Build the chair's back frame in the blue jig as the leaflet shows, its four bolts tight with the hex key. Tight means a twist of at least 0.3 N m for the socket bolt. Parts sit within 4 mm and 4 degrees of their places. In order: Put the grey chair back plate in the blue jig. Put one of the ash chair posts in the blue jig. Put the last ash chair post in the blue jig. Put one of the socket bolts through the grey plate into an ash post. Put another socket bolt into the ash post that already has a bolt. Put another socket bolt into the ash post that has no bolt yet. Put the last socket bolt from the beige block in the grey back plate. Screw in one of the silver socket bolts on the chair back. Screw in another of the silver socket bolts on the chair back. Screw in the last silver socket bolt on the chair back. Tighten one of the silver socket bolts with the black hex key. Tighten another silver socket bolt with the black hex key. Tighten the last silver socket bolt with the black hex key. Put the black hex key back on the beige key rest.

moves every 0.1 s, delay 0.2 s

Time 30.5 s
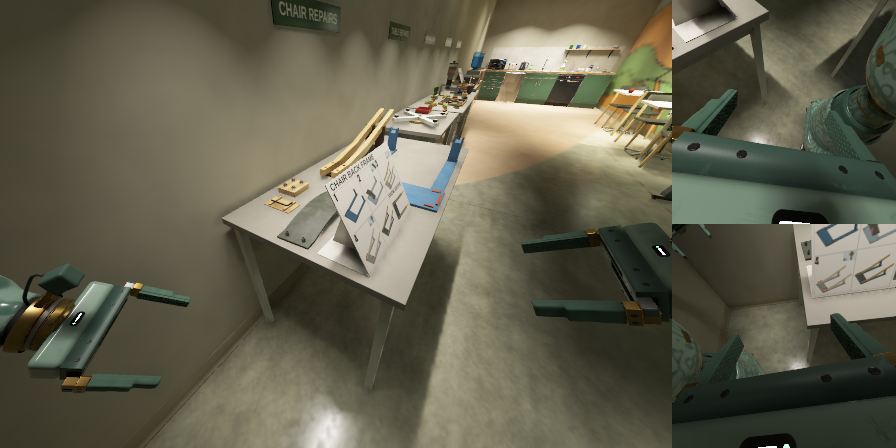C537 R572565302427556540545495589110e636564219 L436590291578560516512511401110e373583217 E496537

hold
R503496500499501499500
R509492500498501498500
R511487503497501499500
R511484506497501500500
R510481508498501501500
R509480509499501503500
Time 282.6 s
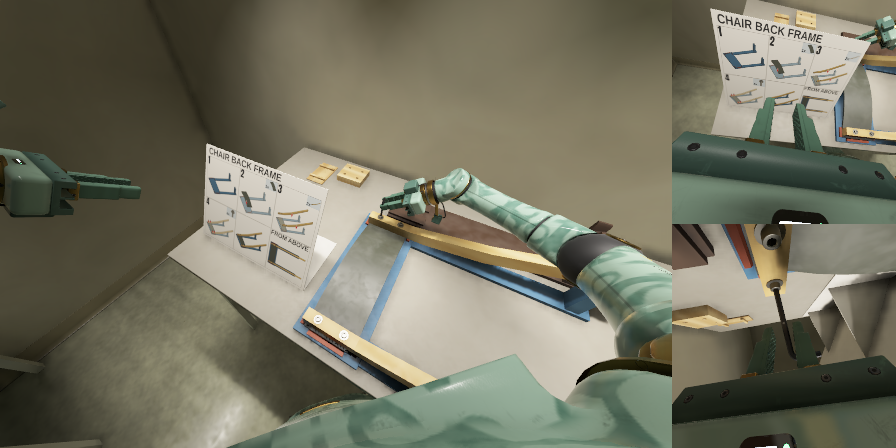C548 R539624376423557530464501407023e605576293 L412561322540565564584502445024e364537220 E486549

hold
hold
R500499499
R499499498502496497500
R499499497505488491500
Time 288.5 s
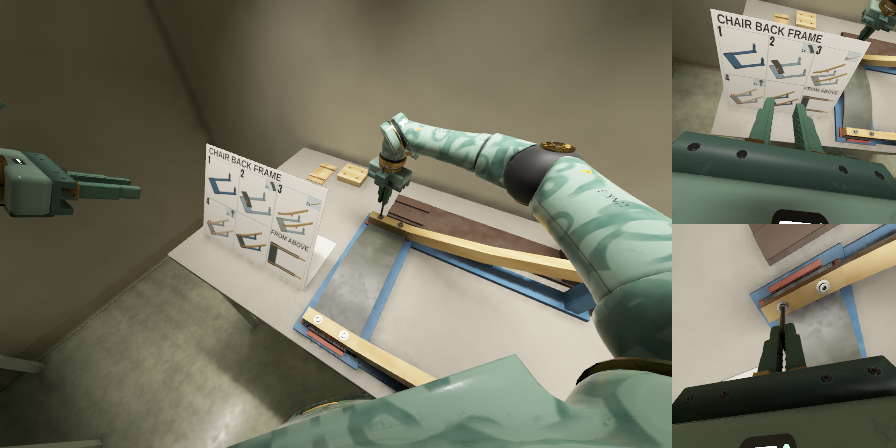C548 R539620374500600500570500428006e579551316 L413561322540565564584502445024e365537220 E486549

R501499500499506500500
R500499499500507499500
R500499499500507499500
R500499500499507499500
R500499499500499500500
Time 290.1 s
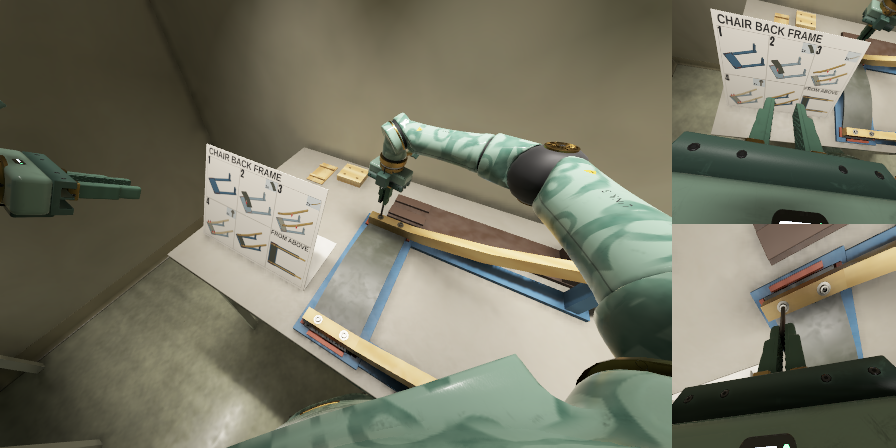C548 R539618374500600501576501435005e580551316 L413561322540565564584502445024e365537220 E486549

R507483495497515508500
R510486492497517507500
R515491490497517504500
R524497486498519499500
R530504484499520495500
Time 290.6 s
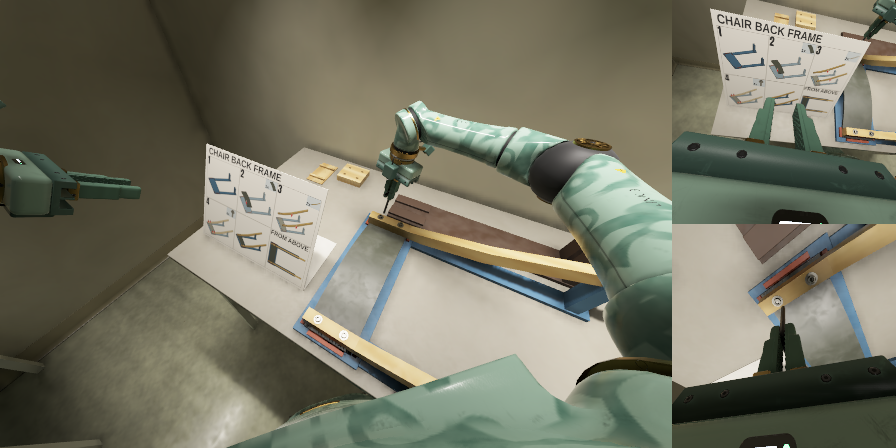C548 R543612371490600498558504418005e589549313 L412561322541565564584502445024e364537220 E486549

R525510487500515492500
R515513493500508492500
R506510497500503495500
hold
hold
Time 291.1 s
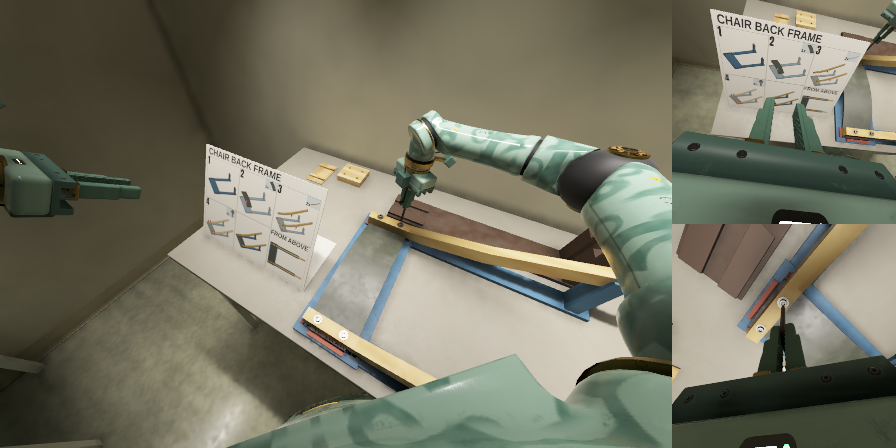C548 R553617366501600499538499408005e596550310 L413561322541565564584502445024e365537220 E486549

hold
R500502500501500500500
R500506500
R500507499501500500500
R500505500
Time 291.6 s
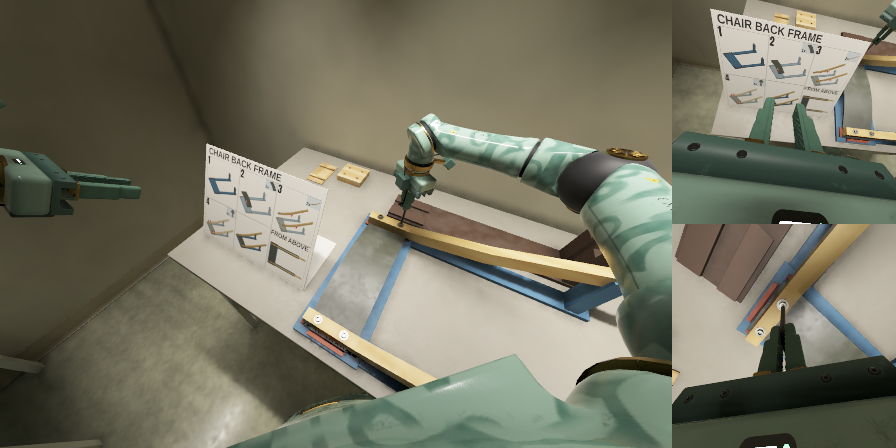C548 R553618366501600500538500408005e596551310 L413561322541565564584502445024e365537220 E486549

R500504500
R500505500
R501506500
hold
hold
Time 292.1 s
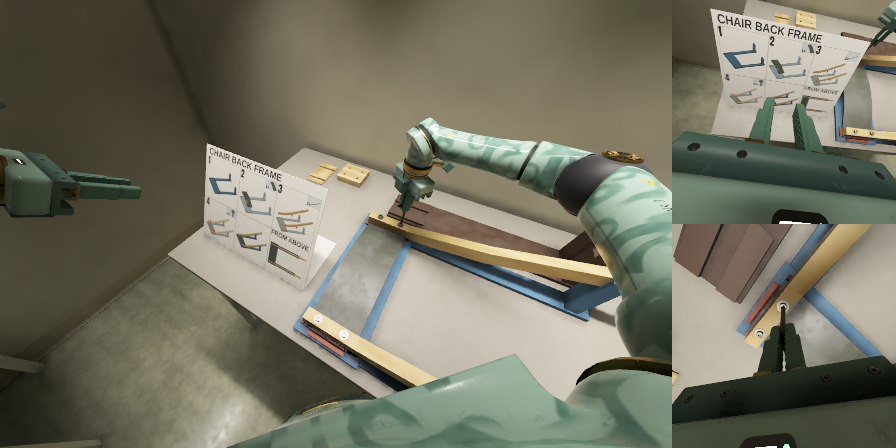C548 R553620366501600501538500408005e596552309 L413561322541565564584502445024e365537220 E486549

R500501499
R500501499500501500500
R500501499500505500500
R500501500500510500500
R500501500500513500500
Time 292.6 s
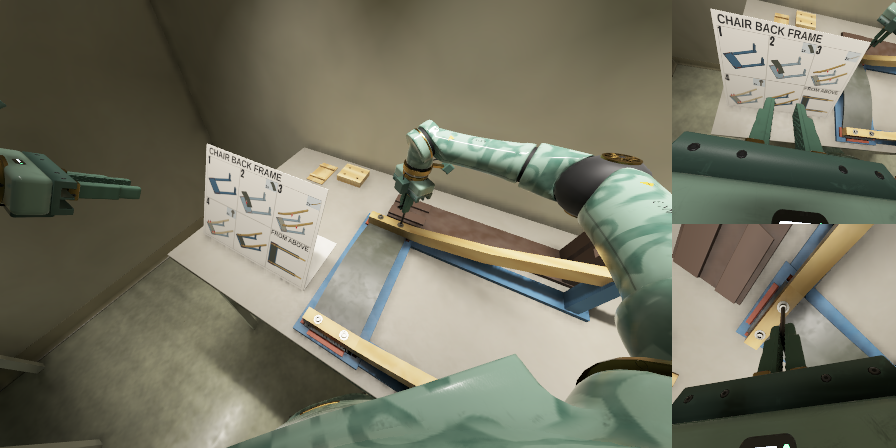C548 R553620366501600501534501406005e596552309 L413561322541565564584502445024e365537220 E486549

R500501501499514500500
R500501501499514500500
R500501500500514500500
R500501500500515500500
R501501500500515500500
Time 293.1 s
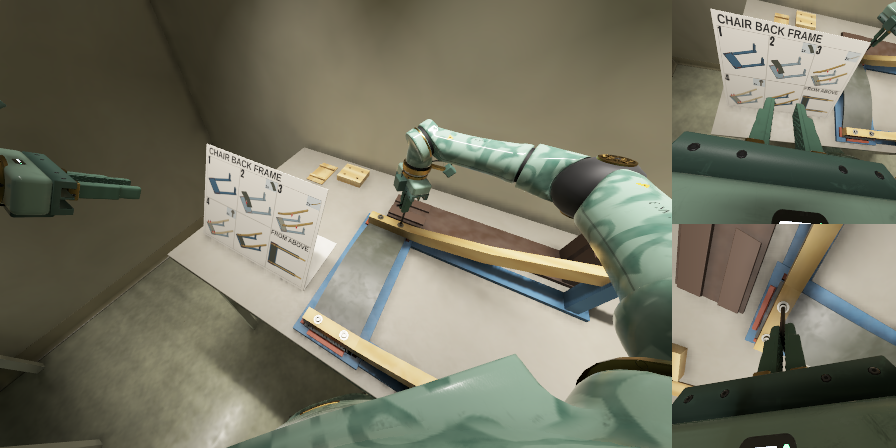C548 R553620367501600500513500401005e596553310 L413561322540565564584502445024e365537220 E486549

R501501500500515500500
R501501499500514500500
R501501500499511500500
R500501500499508499500
R500501500499507499500
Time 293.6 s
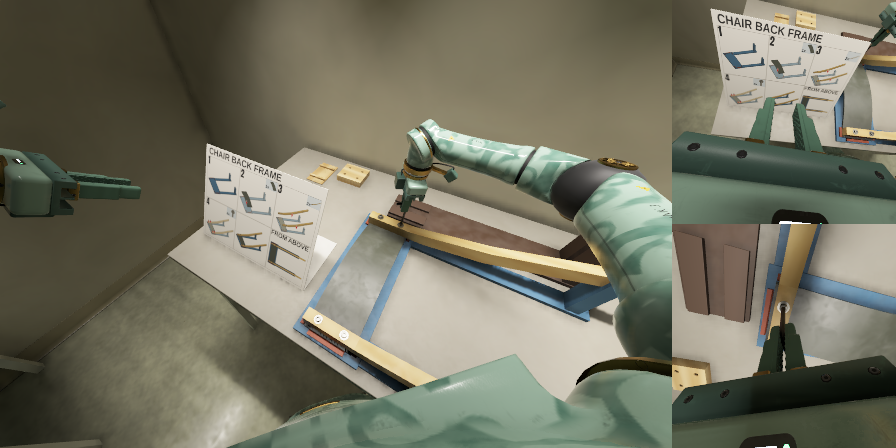C548 R553620367500600501490501401005e596554309 L413561322541565564584502445024e365537220 E486549

R501501500499507500500
R500501500499507500500
R501501499500506500500
hold
R501501499499503500500
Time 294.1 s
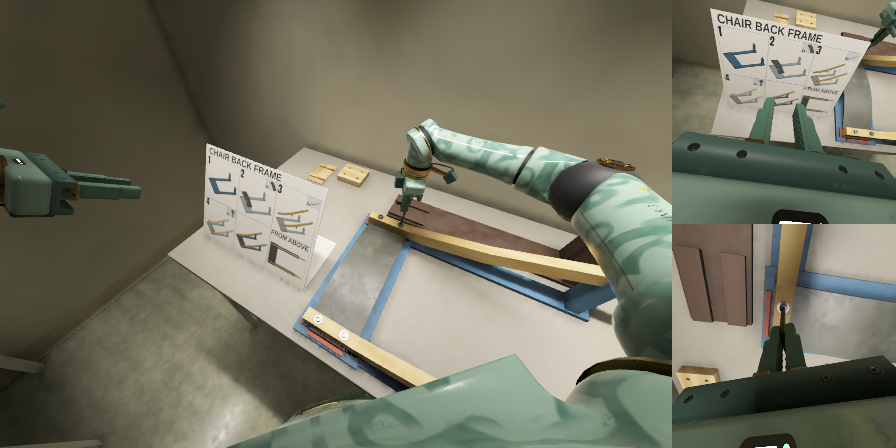C548 R553620367500600501482501402006e596554309 L413561322541565564584502445024e365537220 E486549

hold
hold
R500501499499497500500
R500501499499492500500
R499501499499490499500
R500500498500489499500
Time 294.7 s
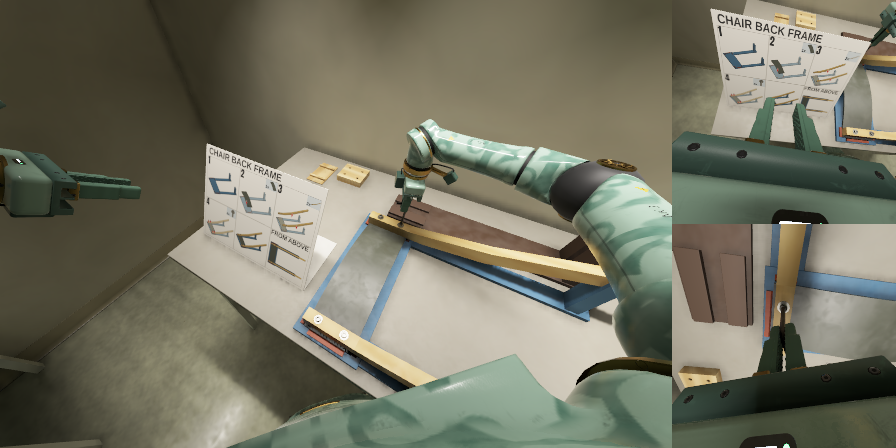C548 R553620367500600501485501401006e596554309 L413561322541565564584502445024e365537220 E486549

R501495498500493500500
R499488498498496501500
R494480492493494504500
R485475484488487507500
R477473474486476511500
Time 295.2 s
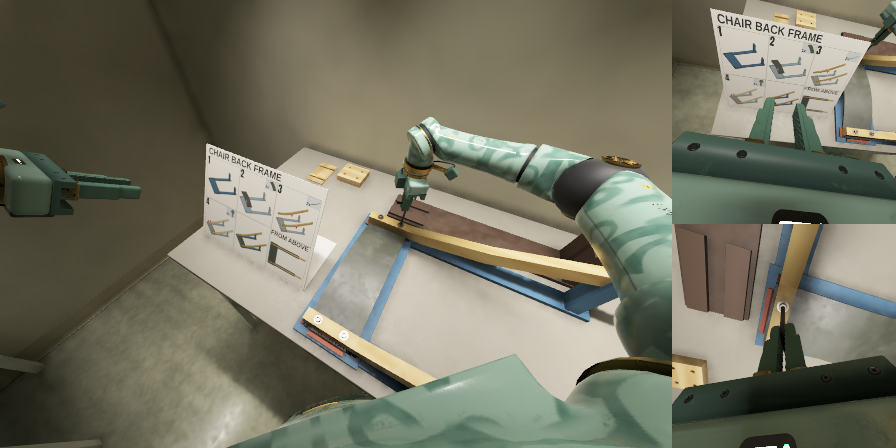C548 R553617366500600498499498400005e596551310 L412561322540565564584502445024e364537220 E486549

R469474467486465514500
R467479463490459516500
R465483460495456517500
R465488460499455517500
R466492460502456517500
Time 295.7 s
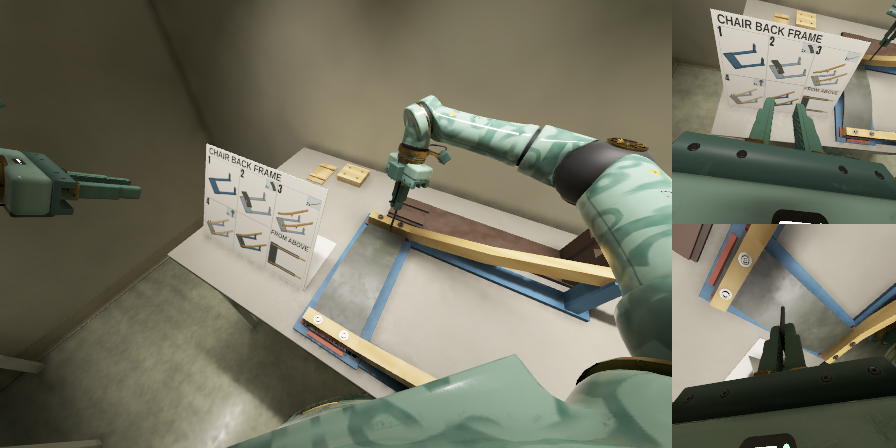C548 R537604349485595472561487422005e594547311 L413561322541565564584502445024e365537220 E486549

R465496459505456516500
R465498459507456516500
R464501458508456514500
R464504457510456513500
R464507455512456511500
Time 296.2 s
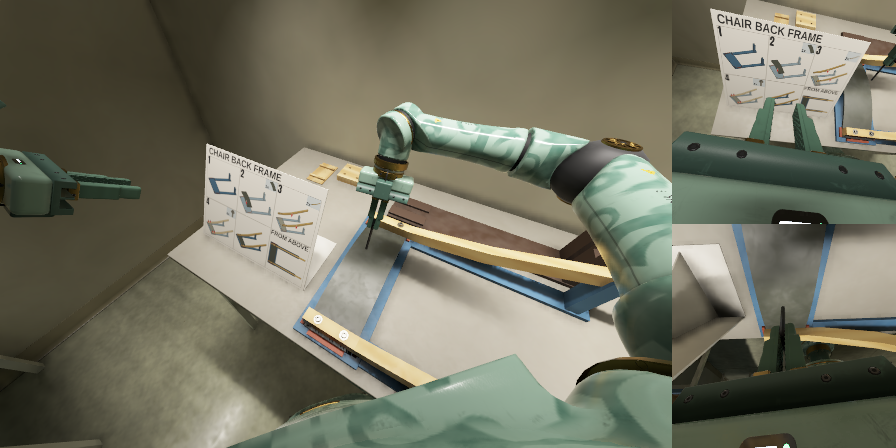C548 R520602330483593468598511482005e591548312 L413561322541565564584502445024e365537220 E486549

R465509455513457509500
R466512455514460506500
R467515456515463503500
R471517459515470499500
R475518462515476497500
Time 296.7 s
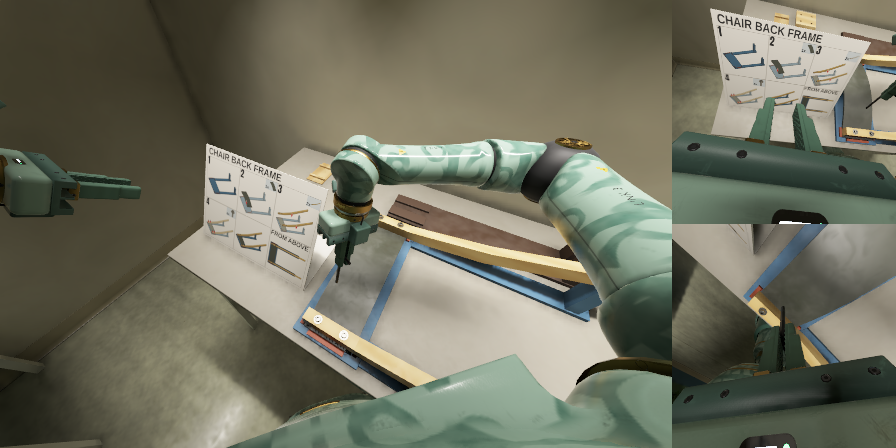C548 R501607307491598480578520559005e576550317 L413561322540565564584502445024e365537220 E486549

R482516473511484497500
R490513485506492498500
R497507495502497499500
R500502498
hold
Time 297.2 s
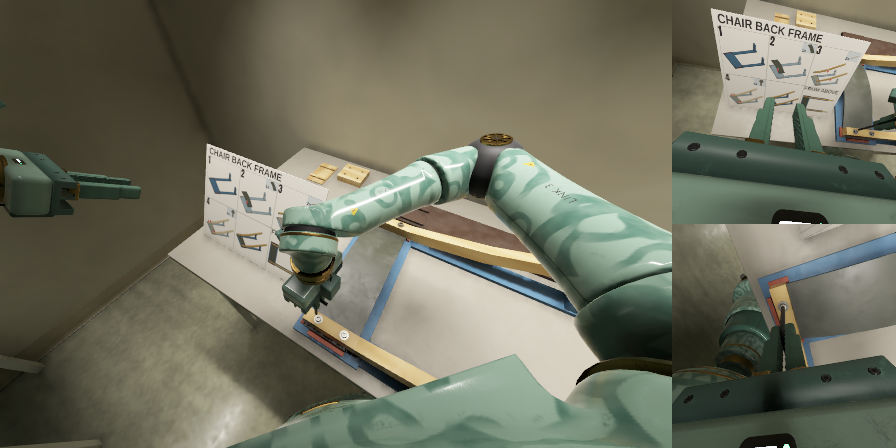C548 R491616293499600498555502583005e558550319 L413561322541565564584502445024e365537220 E486549

hold
R501503499501500500500
R501507498502499499500
R501508498
R500506499
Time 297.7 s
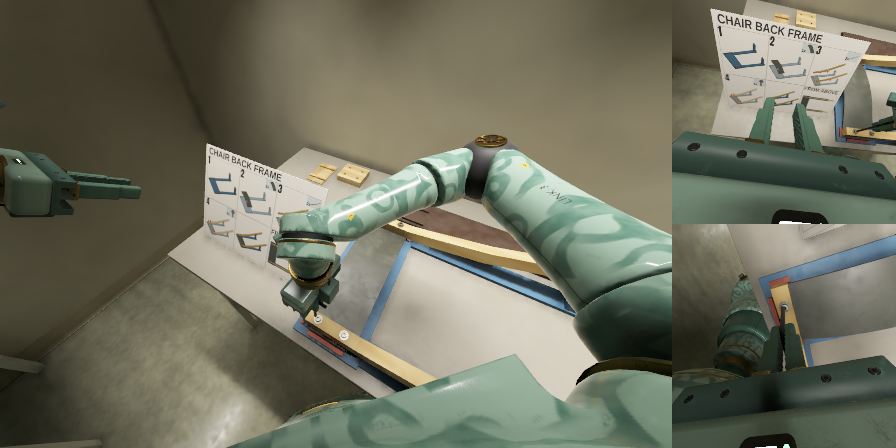C548 R491617292499600499554501584005e557551319 L413561322541565564584502445024e365537220 E486549

R500505500
R500505500
hold
hold
hold
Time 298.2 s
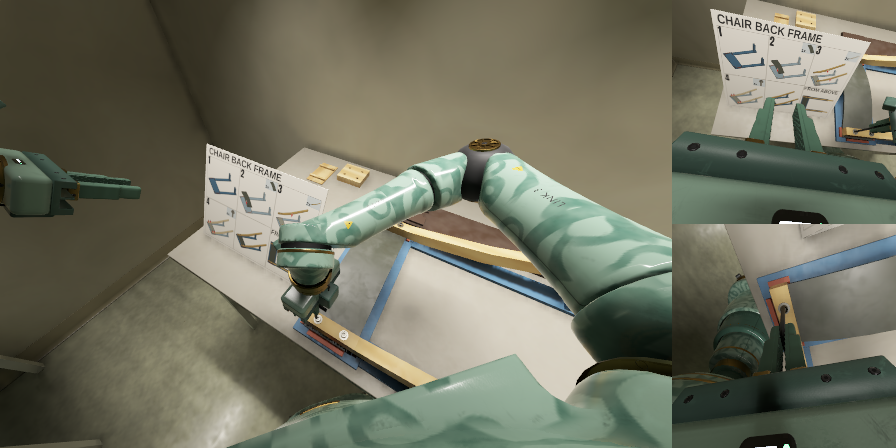C548 R491619292500600500554500584005e557552319 L412561322540565564584502445024e364537220 E486549

R500501500
R498497501500501500500
R498494501
R498491501500501500500
hold
hold
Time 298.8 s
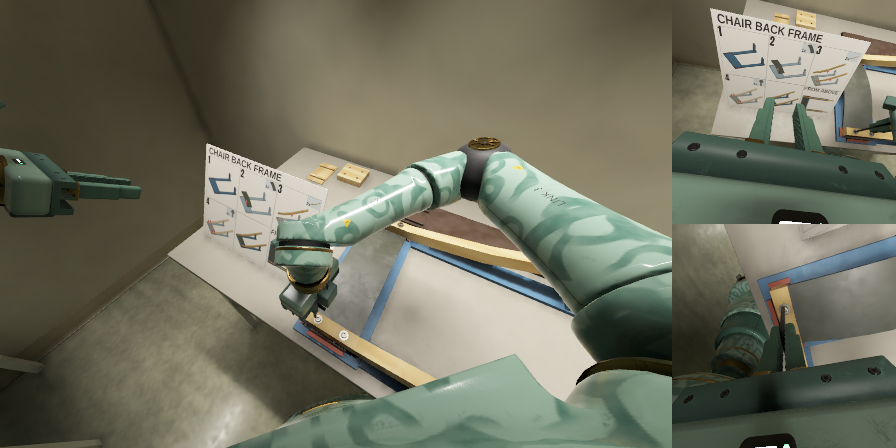C548 R490617292500600500555500584005e556550319 L413561322541565564584502445024e365537220 E486549

hold
R503502498500499500500
R505504497
R504506499499499500500
R502506500
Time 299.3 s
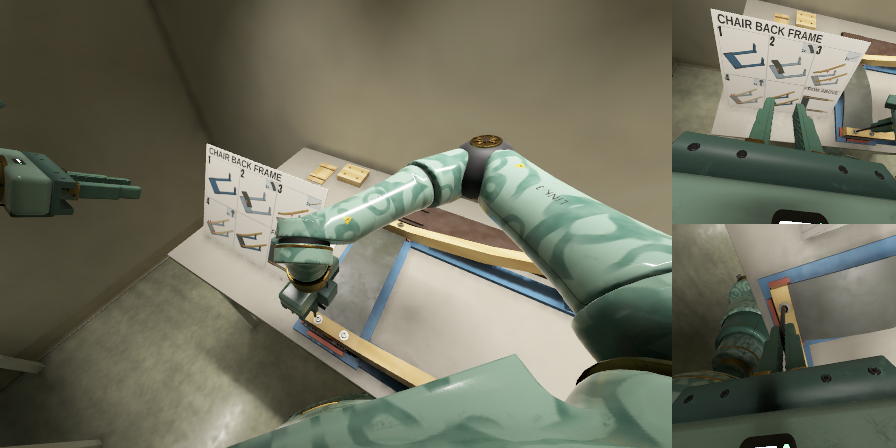C548 R491617292500600499554500584005e557551319 L413561322541565564584502445024e365537220 E486549

R501505500
R500504499
hold
R500504500
hold
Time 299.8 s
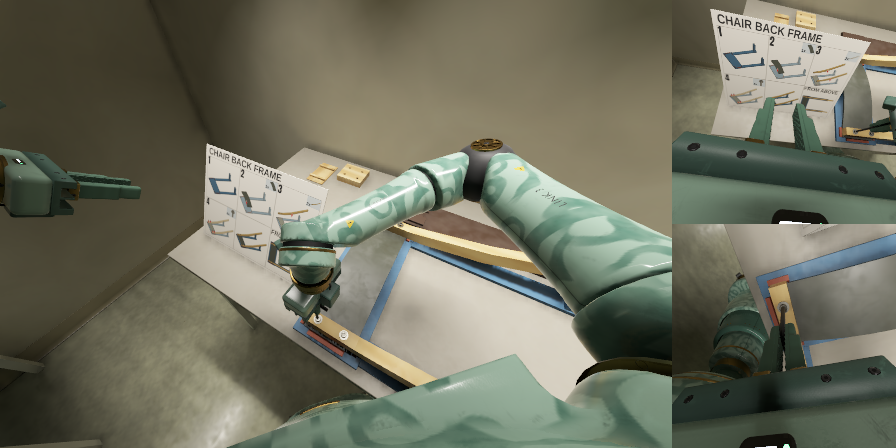C548 R491619292500600499554501584005e557551319 L412561322540565564584502445024e364537220 E486549

hold
R501501499
R501499499
R501498499
R501498499
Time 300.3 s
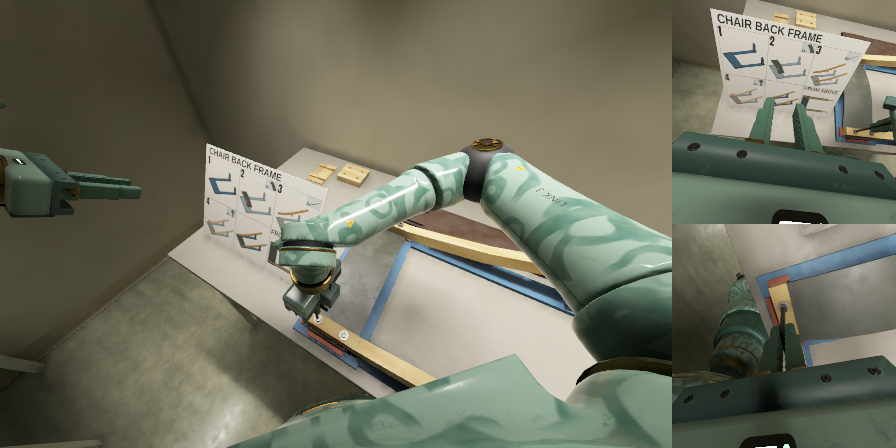C548 R492619292500600499554501584005e558551319 L413561322541565564584502445024e365537220 E486549

R501500499
R500503499
R500504500
R500503500
hold
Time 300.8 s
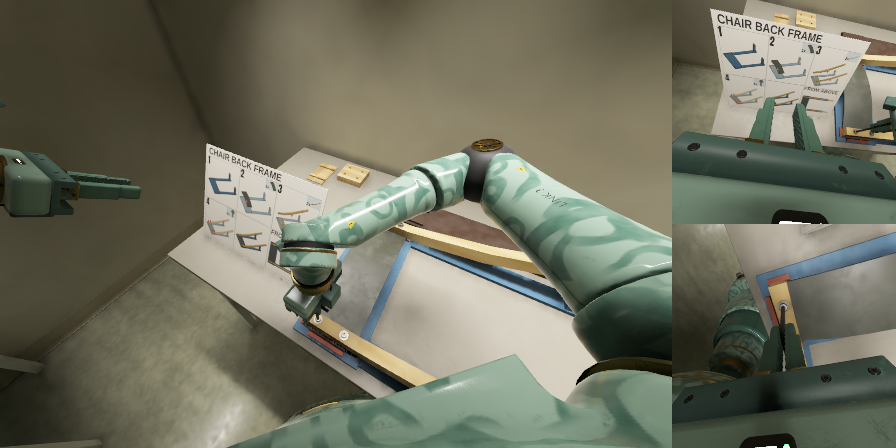C548 R492620292500600499554501584005e558552319 L413561322541565564584502445024e365537220 E486549

R500500499
hold
hold
R500500499500505500500
R500500499500511500500
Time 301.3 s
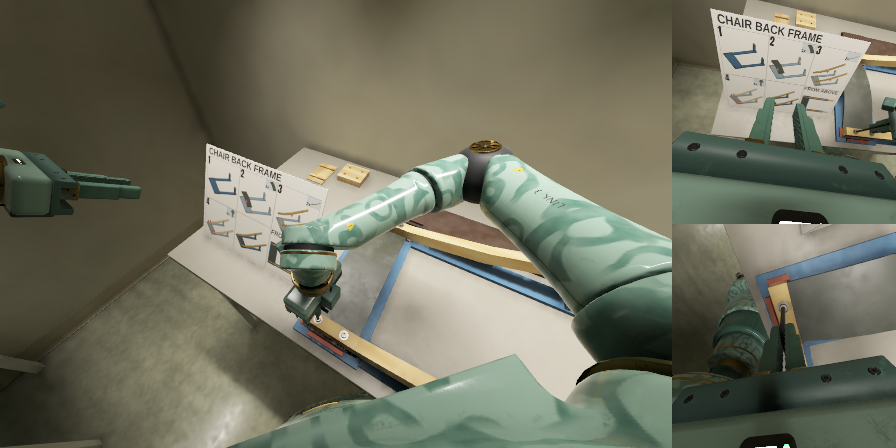C548 R492620292500600499554501584005e558552318 L413561322541565564584502445024e365537220 E486549

R500500499500514500500
R500500499500514500500
R500500499500514500500
R500500499500513500500
R499500499500513499500
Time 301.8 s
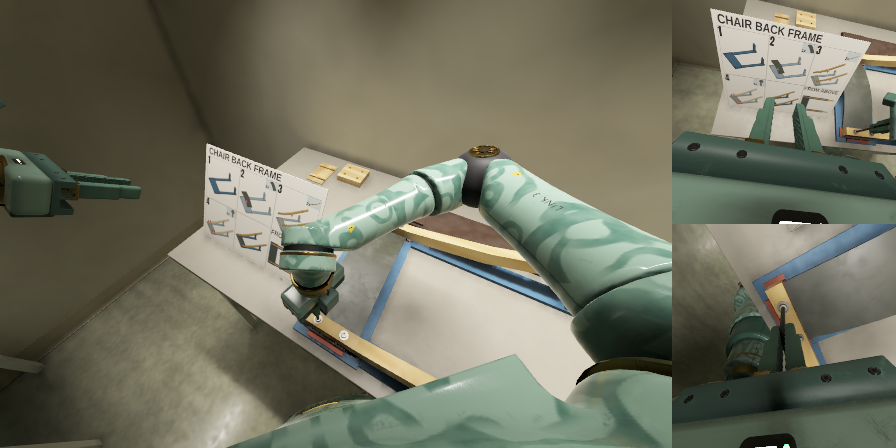C548 R492620291500600499573500568005e558554318 L413561322541565564584502445024e365537220 E486549

R499499499500514499500
R500499499500514500500
R500500499500513501500
R500499499500513500500
R499499499500512499500
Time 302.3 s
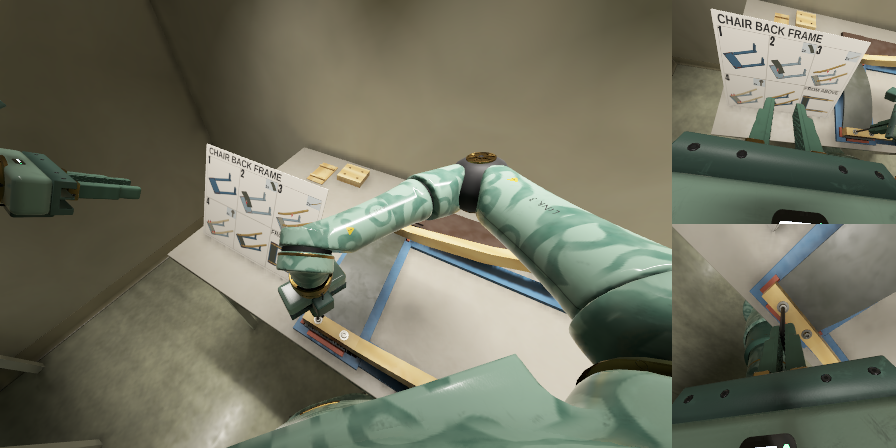C548 R491620291500600499588500548005e558557317 L413561322541565564584502445024e365537220 E486549

R500499499500508500500
hold
R500499500500501500500
hold
hold
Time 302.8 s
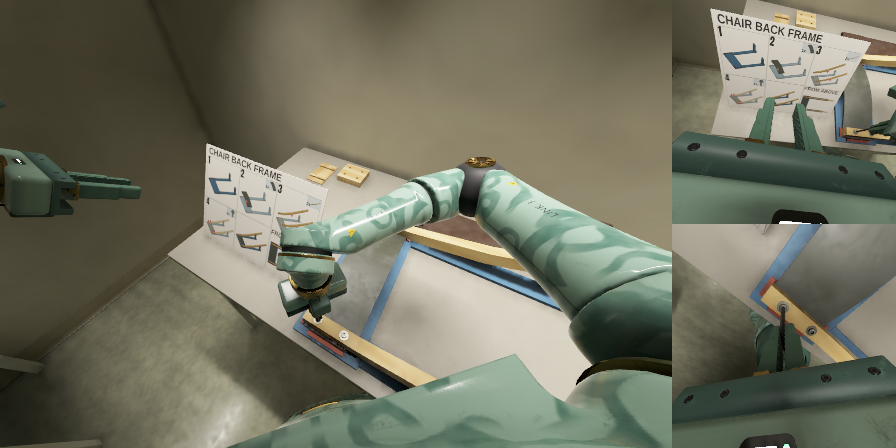C548 R491620291501600499592499540005e558558317 L412561322540565564584502445024e364537220 E486549

R500499500500506500500
R500499499500512500500
R500499500500514500500
R500499500500514500500
R499499500500514499500
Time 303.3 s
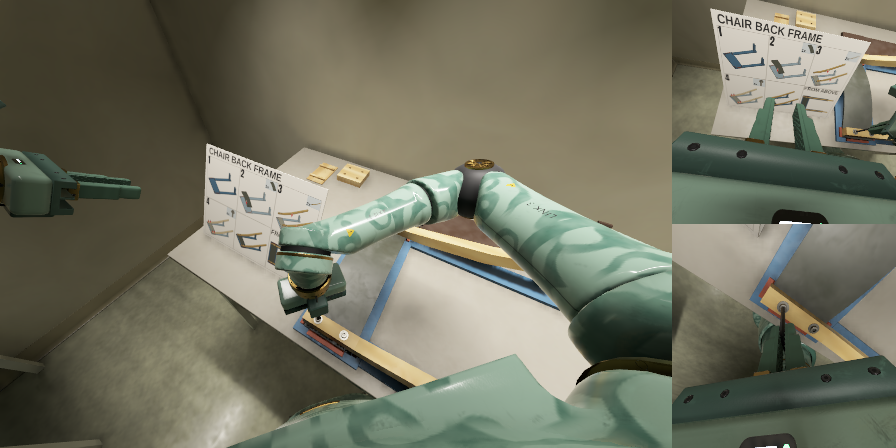C548 R491620291501600499596500528005e558560317 L413561322541565564584502445024e365537220 E486549

R499499499501514499500
R499499499501511499500
R500499500500508500500
R500499500500507500500
R500499499500499500500
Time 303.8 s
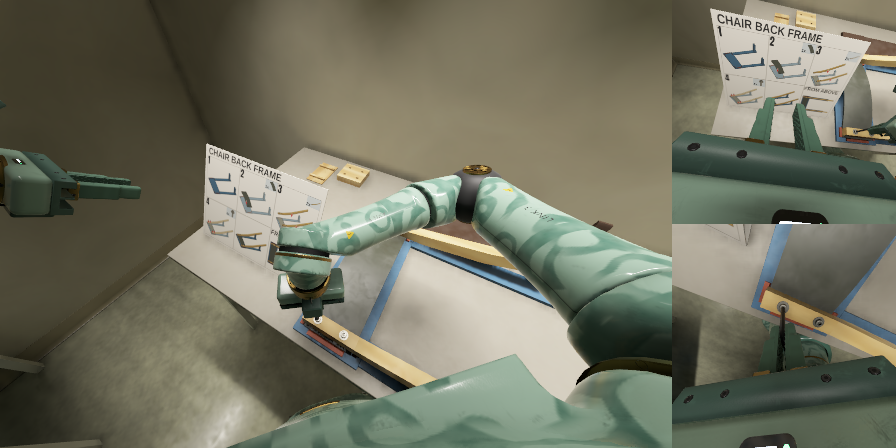C548 R491620291500600499600500508006e558562316 L413561322541565564584502445024e365537220 E486549

hold
hold
hold
hold
R500499499500505500500
R500499499500509500500
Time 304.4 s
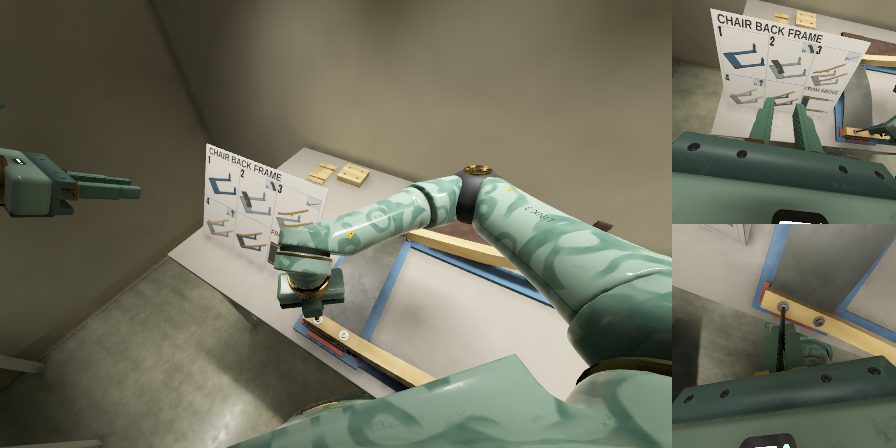C548 R491620291500600499599500510005e558561316 L413561322541565564584502445024e365537220 E486549

R499499500500511499500
R499499500500511499500
R499499500500508499500
hold
hold
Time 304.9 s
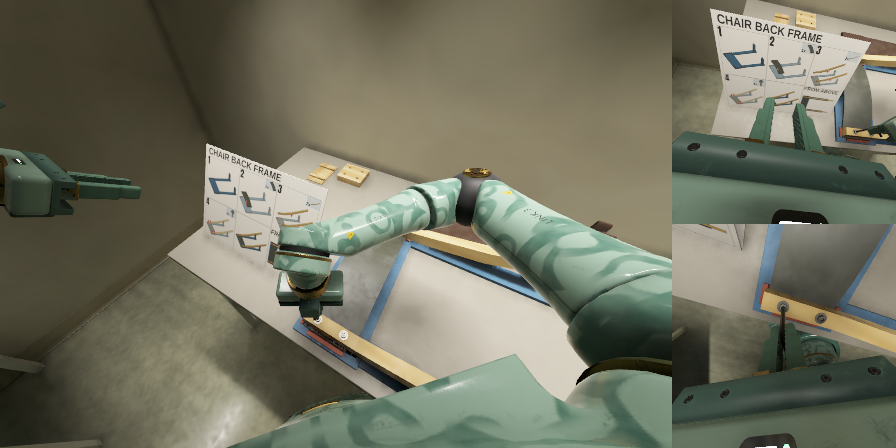C548 R490620291500600499600500498006e558563316 L412561322540565564584502445024e364537220 E486549

R500499500500497499500
R501499500500491500500
R501499500500487500500
R501499500500487500500
R501494499501492500500
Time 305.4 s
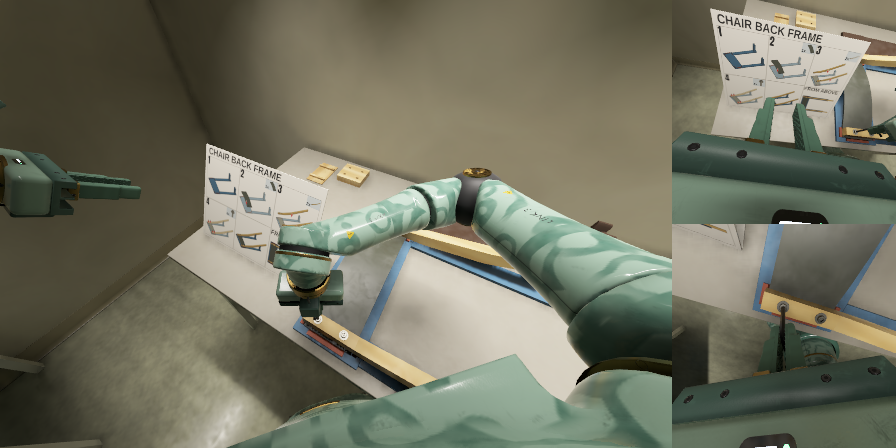C548 R491620291500600499600500505005e558562316 L413561322541565564584502445024e365537220 E486549

R501489498500496501500
R505486496495496503500
R512487492491491506500
R522490487493477507500
R528493484499464505500
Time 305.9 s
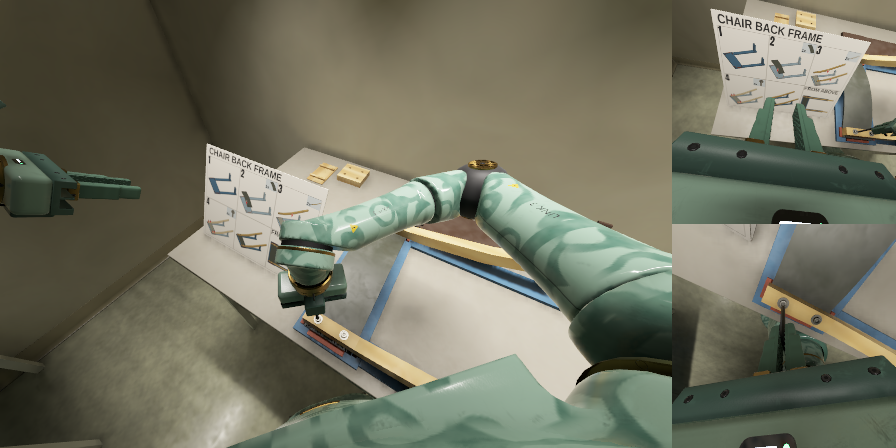C548 R492616290498600495598503519005e564560317 L413561322541565564584502445024e365537220 E486549

R529498485505460501500
R527504488509463498500
R518508493508475496500
R510509497506487497500
R504506499503494498500
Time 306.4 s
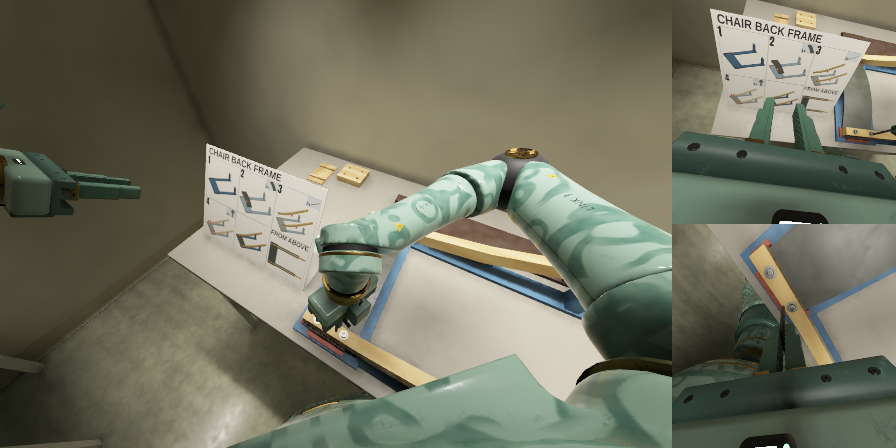C548 R506615283497600497569504572005e570553318 L413561322541565564584502445024e365537220 E486549

hold
hold
hold
R500503500500501500500
R501506499
R501506499
